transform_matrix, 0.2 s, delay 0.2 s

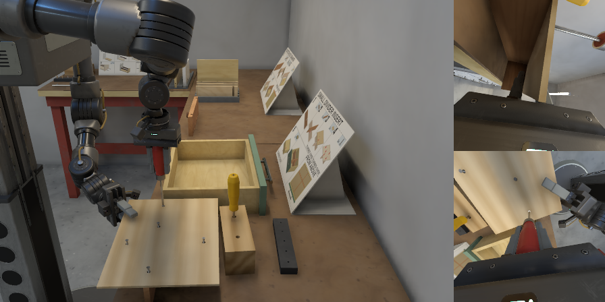R 371 -112 1006, 0 1 -100, -99 11 0, 27. L 301 -172 888, 68 -73 0, 0 0 100, 22. Base. Camera 560 -995 1469, -1 91 -42, 100 2 0
right matrix: -0.106 -0.994 0.000 0.371 -0.994 0.106 0.005 -0.112 -0.005 0.001 -1.000 1.006; gripper: 0.027
left matrix: 0.732 -0.001 0.681 0.301 0.681 0.001 -0.732 -0.172 0.000 1.000 0.002 0.888; gripper: 0.022
base: 0.000 0.000 0.000

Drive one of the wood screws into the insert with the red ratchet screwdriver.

right matrix: 0.743 -0.669 -0.007 0.371 -0.669 -0.743 0.004 -0.113 -0.007 0.002 -1.000 0.999; gripper: 0.000
left matrix: 0.734 0.001 0.680 0.303 0.680 0.001 -0.734 -0.172 -0.001 1.000 0.000 0.887
